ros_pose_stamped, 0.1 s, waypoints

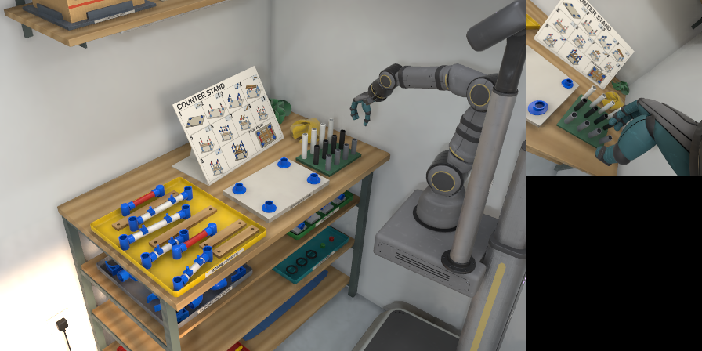R 407 -120 231, -1 0 -100, 93 -36 -1, 38, tips 13 14 105, 18 64 106, 3 64 105. Base. Camera -291 1342 1097, 50 -66 -57, -80 -60 0
pose: {position: {x: 0.4070, y: -0.1196, z: 0.2313}, orientation: {x: -0.824, y: -0.567, z: 0.004, w: 0.002}}
gripper: {position: 0.0378}
thumb: {thumb_x: 0.0128, thumb_y: 0.0137, thumb_z: 0.1046}
index: {index_x: 0.0177, index_y: 0.0640, index_z: 0.1056}
middle: {middle_x: 0.0035, middle_y: 0.0642, middle_z: 0.1053}
base: {forward: 0.0000, left: 0.0000, turn_left: 0.000}

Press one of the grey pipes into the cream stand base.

pose: {position: {x: 0.4326, y: -0.1102, z: 0.1928}, orientation: {x: -0.864, y: -0.504, z: 0.000, w: 0.002}}
gripper: {position: 0.0373}
thumb: {thumb_x: 0.0132, thumb_y: 0.0182, thumb_z: 0.1036}
index: {index_x: 0.0177, index_y: 0.0611, index_z: 0.1051}
middle: {middle_x: 0.0034, middle_y: 0.0639, middle_z: 0.1053}
